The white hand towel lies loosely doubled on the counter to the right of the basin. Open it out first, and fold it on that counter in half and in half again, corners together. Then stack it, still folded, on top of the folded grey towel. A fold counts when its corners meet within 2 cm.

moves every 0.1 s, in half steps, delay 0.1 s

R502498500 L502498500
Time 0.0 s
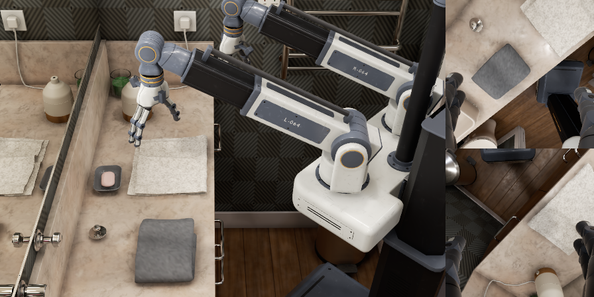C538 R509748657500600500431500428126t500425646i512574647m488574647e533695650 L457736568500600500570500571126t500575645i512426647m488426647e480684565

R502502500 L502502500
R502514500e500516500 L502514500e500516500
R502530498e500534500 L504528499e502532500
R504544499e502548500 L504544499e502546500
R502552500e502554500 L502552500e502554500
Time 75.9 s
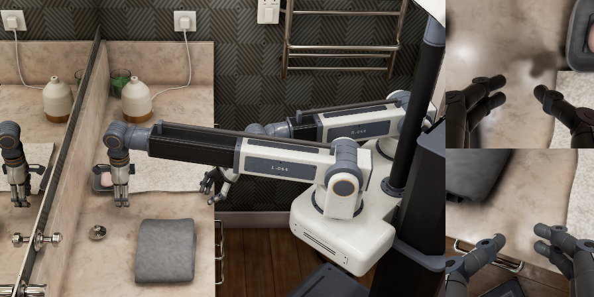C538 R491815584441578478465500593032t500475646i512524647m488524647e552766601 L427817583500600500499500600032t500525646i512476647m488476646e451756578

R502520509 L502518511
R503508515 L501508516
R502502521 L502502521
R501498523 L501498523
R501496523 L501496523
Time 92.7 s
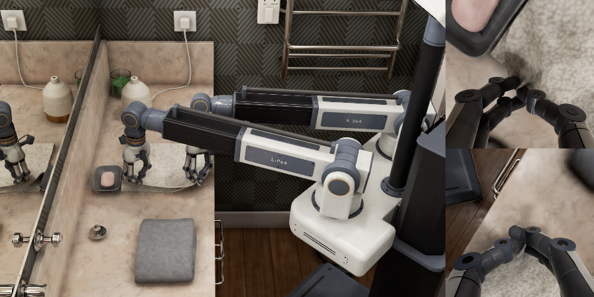C538 R483811600497594466421477443000t500496643i512496643m488511647e511754620 L435813600497600495576506564000t500505644i512493647m488502643e461752595

R503530496 L502524500
R502516498 L502512500
Lt500473482
hold
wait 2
L502504500
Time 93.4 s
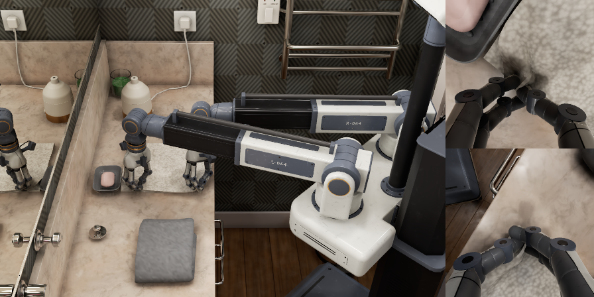C538 R483817599497594466421476443000t500496643i512496643m488511647e511760619 L435818600496600495576506564000t500505644i512493647m488502643e461757595

L502510500
hold
hold
hold
hold
L500500500498516498500t500476485i500524487m500513492
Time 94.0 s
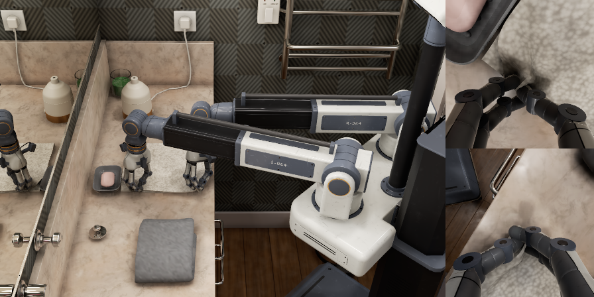C538 R483817599497594466421476443000t500496643i512496643m488511647e511760619 L435820600496600495576506564000t500505644i512492647m488502643e461758595

L496500499498530498500t500492494i500509494m500498498
L494500499498534498500t500512501i500491499m500481503
L494500499499528496500t500519502i500485500m500481503
L494500499499524496500t500522502i500483500m500479503
L494498499500520498500t500519502i500484501
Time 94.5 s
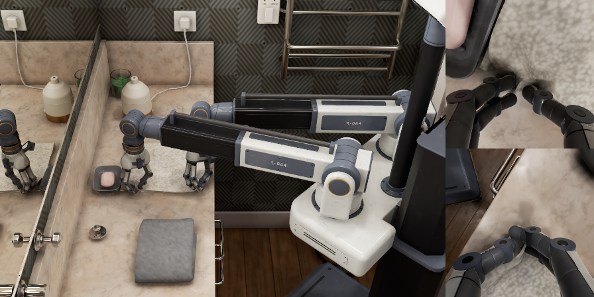C538 R483817599497594466421476443000t500496643i512496643m488511647e511760619 L433820600498600495590504544017t500517644i512483646m488484646e458758595

L494498499500516500500t500515501i500488500
L494500499500514498500t500511501i500491500
L494500499498512498500t500505501i500496500m500501500
L496500499500510500500t500490498i500508499m500508498
L498500500500508500500t500476493i500519496m500517495
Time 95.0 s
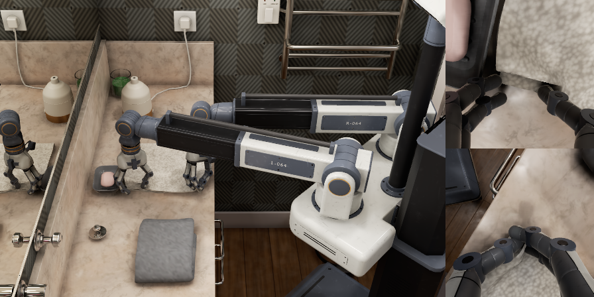C538 R483817599497594466421476443000t500496643i512496643m488511647e511760619 L432820600499600495595503532036t500529645i512472646m488479646e456758595

L498500500t500466486i500527492m500523491
Lt500475489m500518493
L502496500t500489497i500511498m500509498
Lt500499502i500505500m500500502
Lt500504504i500502501m500496504
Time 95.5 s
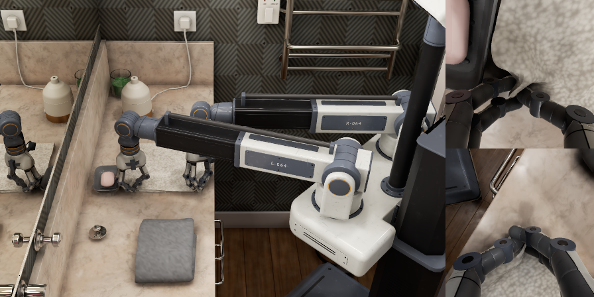C538 R483817599496594466421476443000t500496643i512496643m488511647e511760619 L431820600499600495595503531000t500506639i512489644m488497641e456759595

Lt500505504i500501501m500496503
Li500500501m500496503
Lt500504503m500497502
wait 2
Lt500502501i500500501m500499501
Lt500502501i500499501
Lm500499501
L502500500
hold
Lt500502501
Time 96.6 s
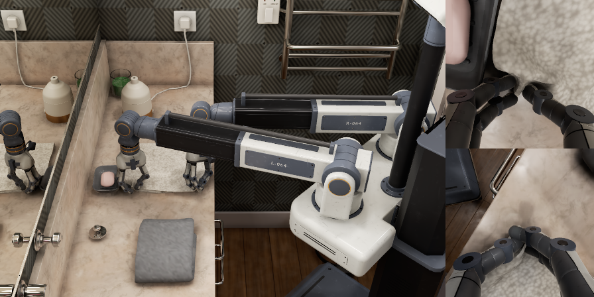C538 R483817599497594466421476443000t500496643i512496643m488511647e511760619 L431820600499600495595503531006t500512644i512487646m488490646e455759595

hold
hold
L502496500
L502494500
L502494500
L502492500
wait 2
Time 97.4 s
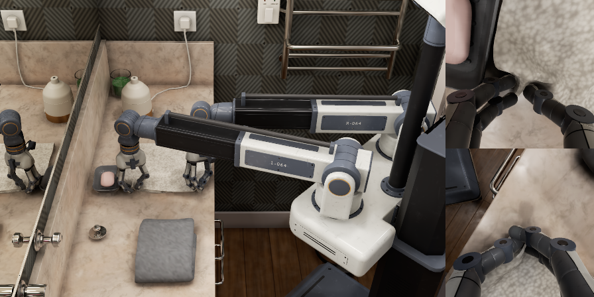C538 R483817599497594466421476443000t500496643i512496643m488511647e511760619 L431819600499600495595503531007t500513645i512487646m488490646e455758595

hold
L504494501t500502500i500499500m500498500
L504492501t500507501i500494501m500493501
L502492500t500511500i500489500m500486500
L502492498t500512500i500489500m500486500
L502494498t500508500i500492500
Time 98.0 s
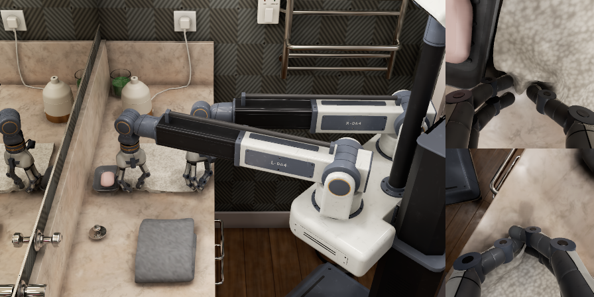C538 R483817599497594466421476443000t500496643i512496643m488511647e511760619 L431818600499600495595503530022t500521645i512481647m488482647e456757595

hold
hold
hold
L504502503500512500500
L505508507500520500500
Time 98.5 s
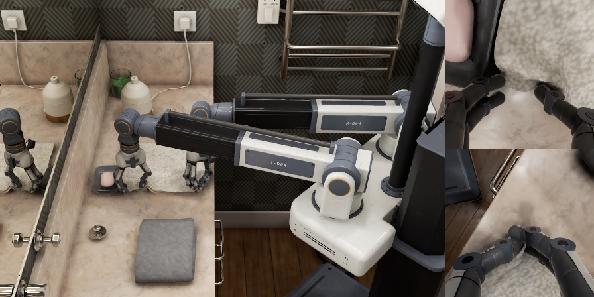C538 R483817599497594466421476443000t500496643i512496643m488511647e511760619 L431818600499600495595503530034t500526645i512475647m488475647e456757595

L505510507500514500500
L504508503i500499500
hold
Li500499500
hold
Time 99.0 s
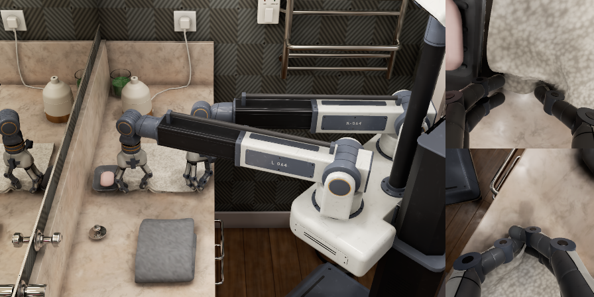C538 R483817599496594466421476443000t500496643i512496643m488511647e511760619 L431820601497600495598504522034t500526645i512475646m488475647e457758595

Lt500501500
Lt500497500i500503500m500504500
L504506501500498498500t500496500i500504500m500505500
L506506501500494498500m500505500
L508504500500492500500t500496501i500504501m500505500
L508502500500490500500t500496501i500504501m500505500
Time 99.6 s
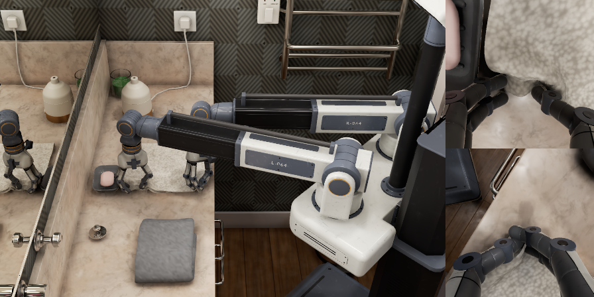C538 R483817599496594466421476443000t500496643i512496643m488511647e511760619 L432820601498600495597503525025t500521645i512478646m488480647e457759595

L510502500500488502500i500505500m500505500
L508502500500486502500t500496500i500506500m500505500
L510502500500484502500t500496500i500506500m500505500
L510502500500482502500t500496500i500505500m500505500
L510502500500480502500t500496501i500506500m500505500
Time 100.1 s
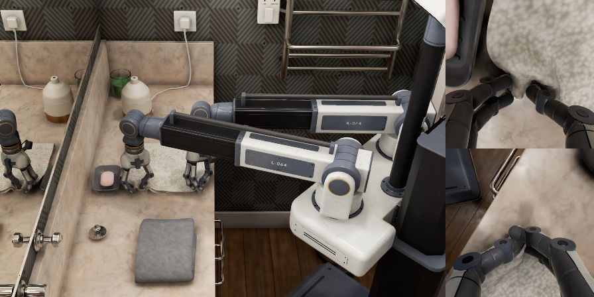C538 R483817599497594466421476443000t500496643i512496643m488511647e511760619 L434820601497600495593504536012t500514645i512484647m488487647e460759595

L510502500500476502500t500497501i500506500m500505500
L510502500501470504500t500497501i500507500m500505500
L510504500501468504500t500496500i500508499m500506500
L508504500502476502500t500495500i500503498m500506499
L506504501500488500500t500495500i500503498m500506499
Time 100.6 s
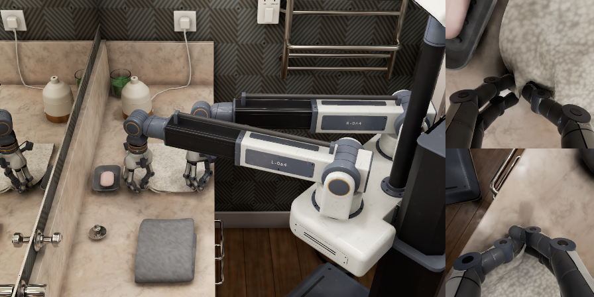C538 R483817599496594466421476443000t500496643i512496643m488511647e511760619 L436820601496600495582506556003t500510645i512487648m488493647e462758595

Lt500501500m500506499
L502504500500498500500t500495498i500508498m500505498
Lt500483491i500518493m500515493
Lt500472483i500526488m500522487
Lt500469480i500528486m500524485
L502502498t500472481
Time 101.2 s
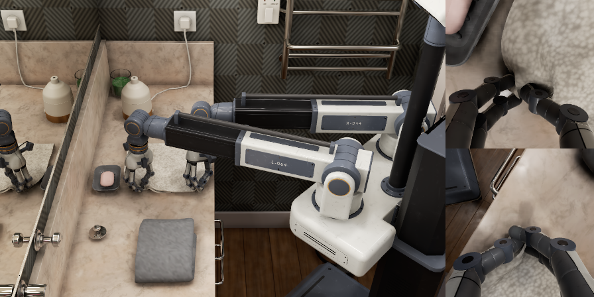C538 R483817599496594466421476443000t500496643i512496643m488511647e511760619 L436820601496600495581506558000t500505644i512487647m488499645e462759595

Lt500476483m500514491
Lm500510494
hold
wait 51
R503482507 L501482504
R501462515 L498458510
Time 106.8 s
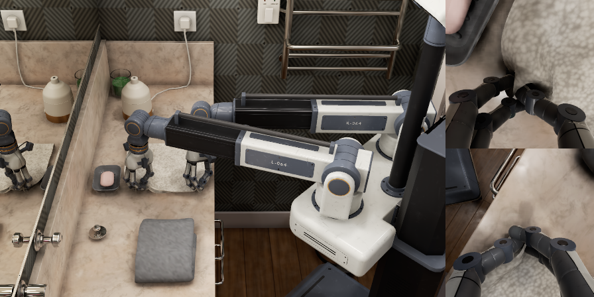C538 R483817599497594466421476443000t500496643i512496643m488511647e511760619 L436820601496600495581506558000t500503643i512487647m488508641e463759595

R501442525 L496432518
R501428533 L497416526
R501418543 L498408536
R499412551 L496406546
R498410557 L497406554502500502500
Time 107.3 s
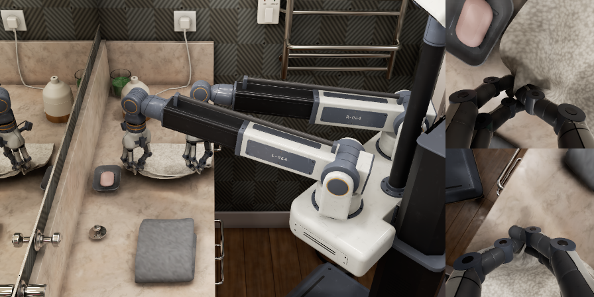C538 R483798608496594466421476443000t500496643i512496643m488511647e510744627 L435799609496600495581506558000t500503643i512487647m488508641e461741602

R499412561 L497410561504500503500
R500416567 L500416566507500506500
R500420569500500502500 L500420569509500508500
R499422573 L499420571509500508500
R500424576502500502500 L501422574511500508500
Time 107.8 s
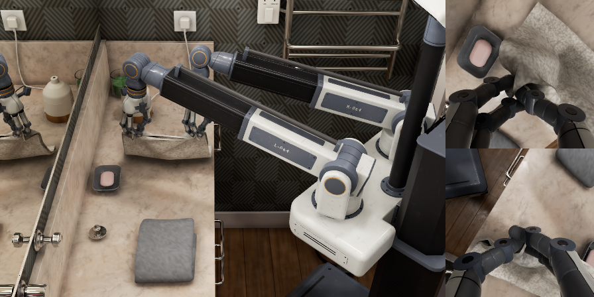C538 R482777626495594465421475444000t500496643i512496643m488511647e509726642 L434778626491600501581507558000t500503643i512487647m488508641e461723615

R500432580505500507500 L501430580514500513500
R501440584508500512500 L501440584517500518500t500476484
R503446591511500517500 L501448590518502520500
R503452593512502519500 L501454590518502520500
R503460584512502519500 L503460584518500520500
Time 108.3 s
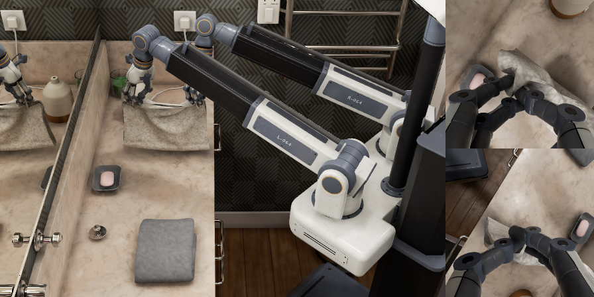C538 R482762648485595472424471442000t500496643i512496643m488511647e514713658 L434763649477596514580511559000t500502642i512487648m488508641e468712627

R503466574511500517500 L501464574517500518500m500511493
R503472556508500512500 L501470555514500513500
R502480539505500507500t500525483 L502480539510502510500
R502488519503500505500 L502488519i500529485
Rm500473486
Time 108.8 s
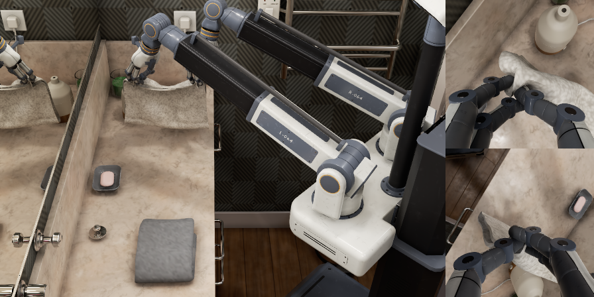C538 R481757662476594477427467440000t500496643i512496643m488511647e518708666 L433758662467591524579513560000t500502642i512487648m488508641e472710633

hold
hold
hold
hold
L502498498
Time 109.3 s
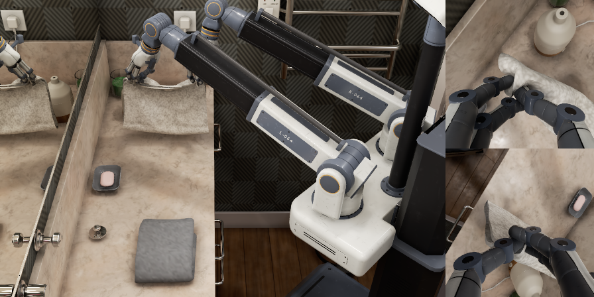C538 R482756662476594478427467440000t500496643i512496643m488511647e519708667 L433757662467591524579513560000t500502642i512487648m488508641e473709634

hold
L502498498
hold
hold
L502496498
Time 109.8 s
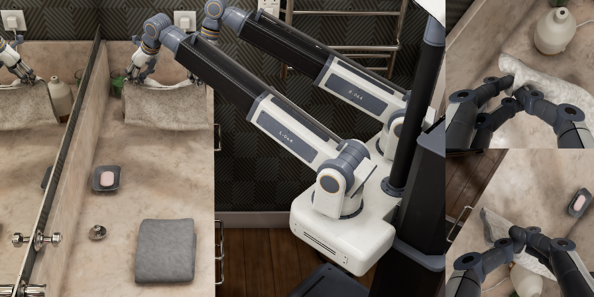C538 R482756662476594478427467440000t500496643i512496643m488511647e519708667 L433758662467591524579513560000t500502642i512487648m488508641e473710633

R502496500
hold
hold
hold
hold
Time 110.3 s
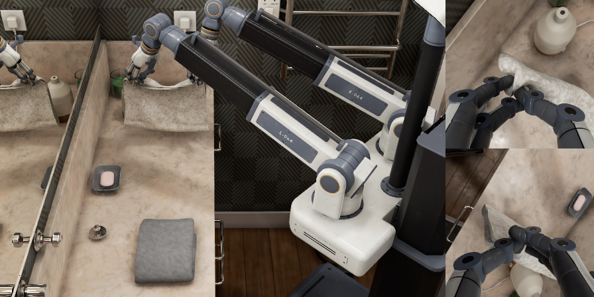C538 R481756662476594478427467440000t500496643i512496643m488511647e518708667 L433758662467591524579513560000t500502642i512487648m488508641e473710633

hold
hold
hold
hold
hold
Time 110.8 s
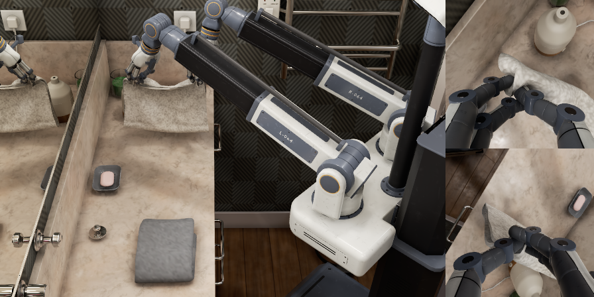C538 R481756662476594478427467440000t500496643i512496643m488511647e518708667 L433758662467591524579513560000t500502642i512487648m488508641e473710633

hold
hold
hold
hold
hold
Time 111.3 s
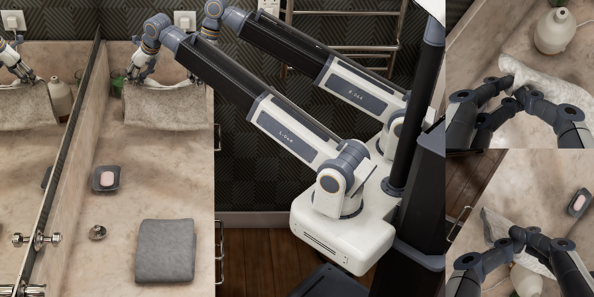C538 R481756662476594478427467440000t500496643i512496643m488511647e518708667 L433758662467591524579513560000t500502642i512487648m488508641e473710633

hold
hold
hold
hold
hold
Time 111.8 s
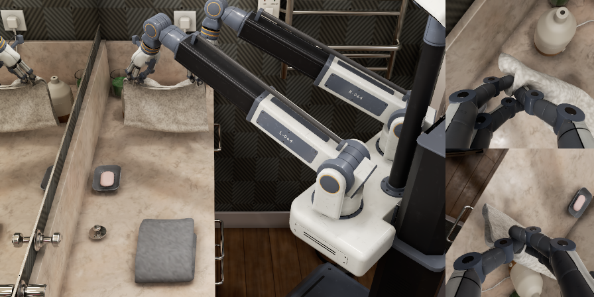C538 R481756662476594478427467440000t500496643i512496643m488511647e518708667 L433758662467591524579513560000t500502642i512487648m488508641e473710633

hold
hold
hold
hold
hold
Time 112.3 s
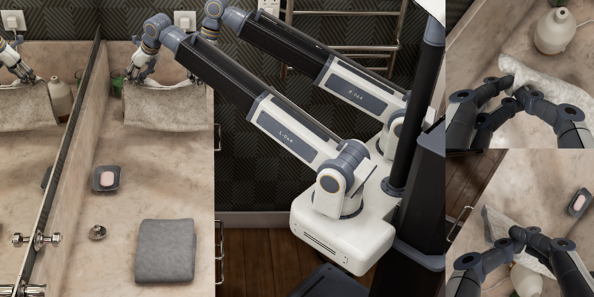C538 R481756662476594478427467440000t500496643i512496643m488511647e518708667 L433758662467591524579513560000t500502642i512487648m488508641e473710633

hold
hold
hold
hold
hold
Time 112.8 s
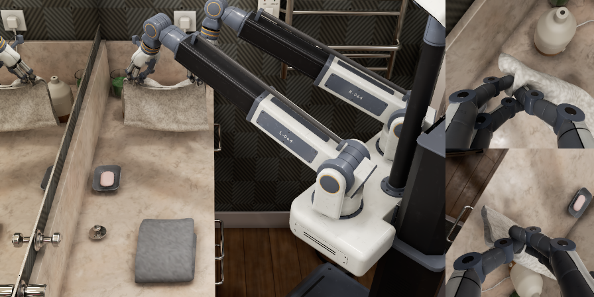C538 R481756662476594478427467440000t500496643i512496643m488511647e518708667 L433758662467591524579513560000t500502642i512487648m488508641e473710633

hold
hold
hold
hold
hold
hold
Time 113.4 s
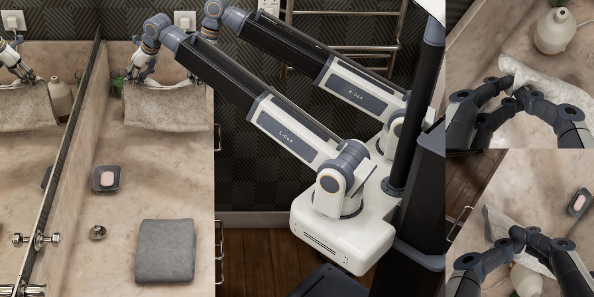C538 R481756662476594478427467440000t500496643i512496643m488511647e518708667 L433758662467591524579513560000t500502642i512487648m488508641e473710633

hold
hold
R505516497495500497500 L505518497494498501500
R508536493489500494500 L508544493486496499500
R511560486484498488500 L511572488476494497500
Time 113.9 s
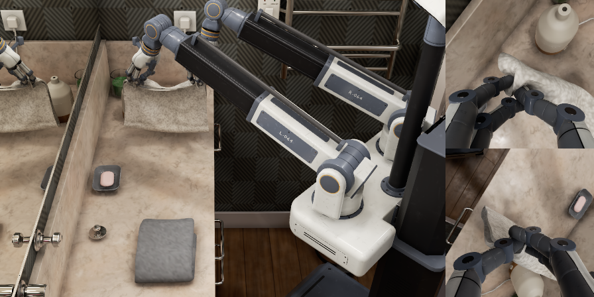C538 R482760661478594474426467441000t500496643i512496643m488511647e518711668 L434762662467592519578516560000t500502642i512487648m488508641e473713635

R511574476481498486500 L511586476471492494500
R508582453479498481500 L508588455470492489500
R506580434479498481500 L505580436471496484500
R503574417485498485500 L501568418475498481500
R503566411488500487500 L501560410480498477500
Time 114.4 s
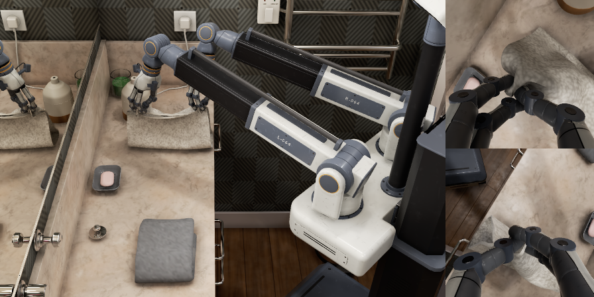C538 R483779650491591460423468445000t500496643i512496643m488511647e513727667 L435782651475597496577523559000t500502642i512487648m488508641e471726638

R499562406491500492500 L499556406484500478500
R499562406491500494500 L499556406486500479500
R499562406493500496500 L499556408487500483500
R501560406493500496500 L499556408488500487500
R501562406494500499500 L499556406491500492500
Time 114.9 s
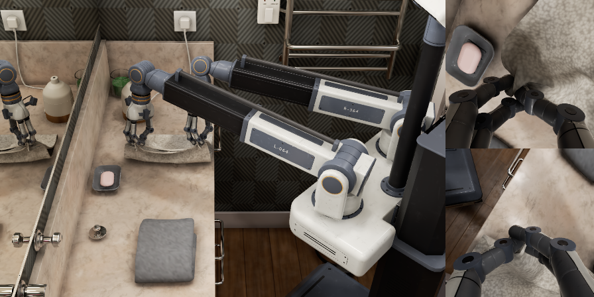C538 R483797624497588452421469448000t500496643i512496643m488511647e510746647 L434800624493598482581517557000t500502642i512487648m488508641e461742622

R501562408494500501500 L499556408493500494500
R501554416494500501500 L499550416495500497500
R503544427 L501542427495500497500
R503536439496500499500 L503534439494500499500
R503528447 L501528449494500499500
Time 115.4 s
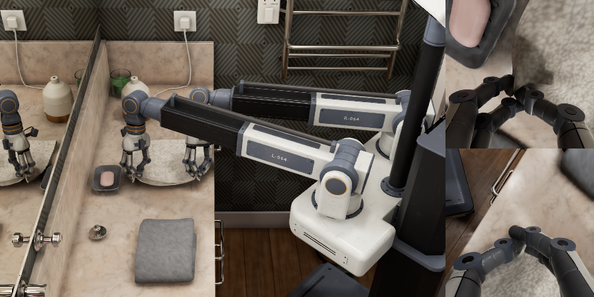C538 R482811603497586449421467449000t500496643i512496643m488511647e509759632 L434813603496597477581517556000t500502642i512487648m488508641e459754607

R503524458498500502500 L501522457
R504518464498500502500 L504516464496500499500
R505508478 L505506478
L504500493
hold
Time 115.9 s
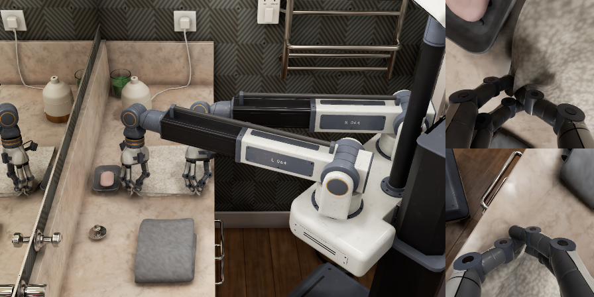C538 R483816595497585447421466449000t500496643i512496643m488511647e510763626 L434817596496597474581518555000t500502642i512487648m488508641e459757602

hold
hold
R502498500
L502496502
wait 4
Rt500521485i500489492m500476488 Lt500480487i500525487m500507495
Rt500505495i500504499m500491495 Lt500497496i500511494m500491502
Rt500485501i500518502m500508499 Lt500517502i500494498m500474505
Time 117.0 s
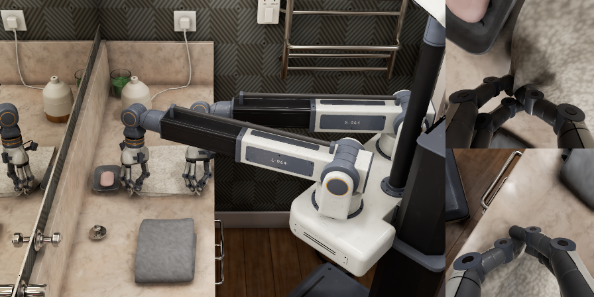C538 R482816596497585447421466449000t500495643i512497643m488511646e510764626 L434817596496597474581518555000t500502642i512486648m488506641e459757602

Rt500478502i500524503m500515500 Lt500524503i500488499m500468506
Rt500476503m500516500 Lt500528504i500487499
Rt500485502i500517503m500511501 Li500490500
Rt500495501m500504500 Lt500507501i500496500
Lt500499500i500500501
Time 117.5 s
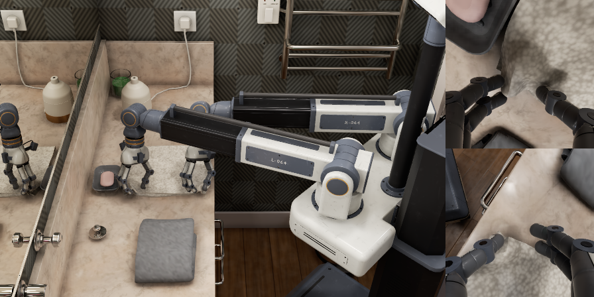C538 R482816596497585447421466449035t500472645i512523647m488526646e510763626 L434817596497597474581518555038t500530645i512473646m488476647e459757602

Rt500501500m500499500 Li500501500
Rt500501500i500501500
Lt500499500i500501500
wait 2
R514480501t500502499i500497499m500499500 L495478497t500498500i500502500m500502500
R523460507t500506498i500494498m500496499 L491458494t500493499i500505499m500506499
R522444523504504499500t500502499i500498499m500499500 L502442492502504500500t500498499i500502499m500503499
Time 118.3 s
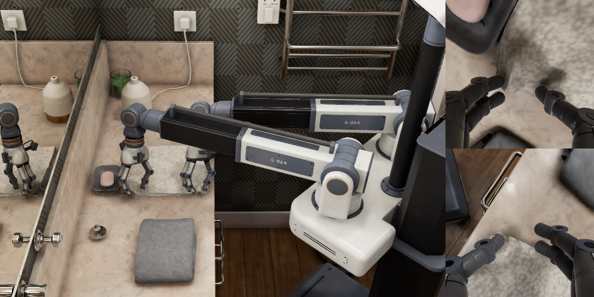C538 R483815596497585447421466449034t500473645i512525647m488525646e511763626 L433816596497597474581518555035t500526645i512475647m488475647e458756602

R514438540509510496500t500505499i500496499m500496499 L519440496506508499500t500500501i500501500m500499500
R509454555516516491500t500498501i500503501m500501501 L537454498513516497500t500503501i500499501
R507474565523522488500 L549476500518522494500
R504486570525526487500i500503501 L555488499520526494500i500499500m500499500
R504488570527526487500 L555490501520526494500
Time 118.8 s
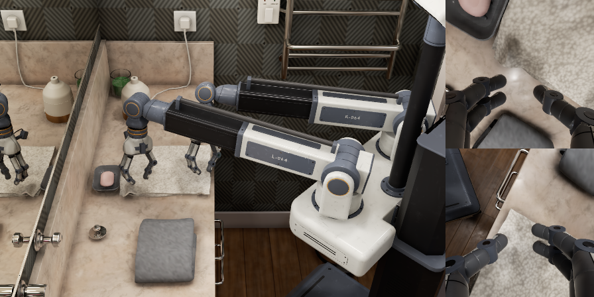C538 R487803609497591459413477457030t500476645i512523646m488524647e514749632 L440804595497599484588510546032t500525646i512476647m488476647e467746595

R504490570527526487500 L555490501520526494500
R503492572527526487500 L559492502518526494500
R501496574524526491500 L574496506513526495500
R498498577524526495500 L592500511507526497500
R496502579521524496500 L607504515502524500500
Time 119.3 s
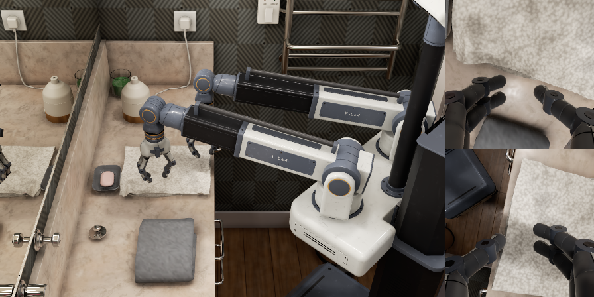C538 R487802626499598479404494474031t500475645i512524647m488524647e512746636 L454803596499600499596501527033t500525646i512476646m488476647e478745589

R494504578521524498500 L611504515500524500500
R494504574518522500500 L605504514500522500500
R495504564516520501500 L591504513500520500500
R496502550512516501500 L572504509500516500500
R499502535510510500500 L550502506500510500500
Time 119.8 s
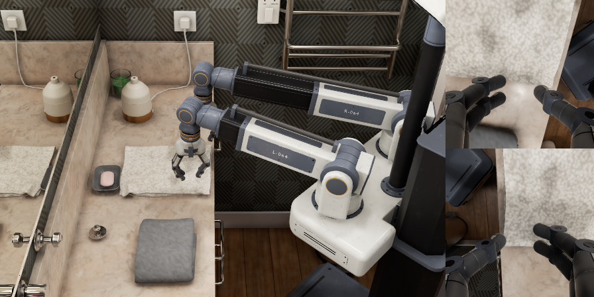C538 R485804646498600495400498494031t500475645i512524647m488524647e511746644 L480805599498600500600502506033t500525646i512476646m488476647e504747589

R501500516 L526500503
R501498504502502500500 L510498502
hold
hold
R505512497 L500512500
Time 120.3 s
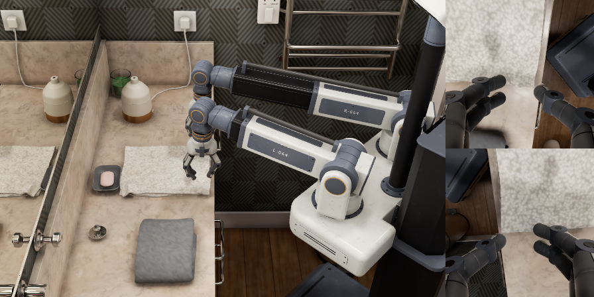C538 R485804651498600500400498499031t500475645i512524647m488524647e510746646 L486806600498600500600502502033t500525646i512476646m488476647e510747590

R505530495 L500530500
R505544495 L500542502
R505546495 L500544502
R505540497 L500538502500502500500
R503530496 L500532500
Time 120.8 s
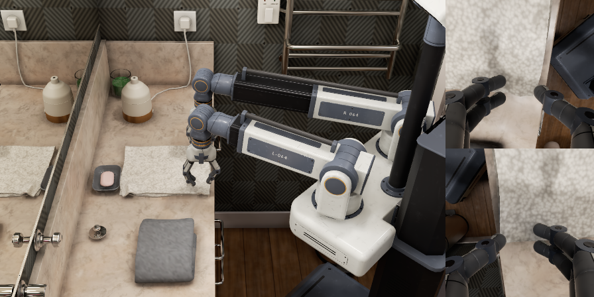C538 R485814650498600500400498499031t500475645i512524647m488524647e511755645 L486815601498600500600502502033t500525646i512476646m488476647e509755590

R502526498 L500526500
R502522498 L502522498
R502512500 L502512498
hold
hold
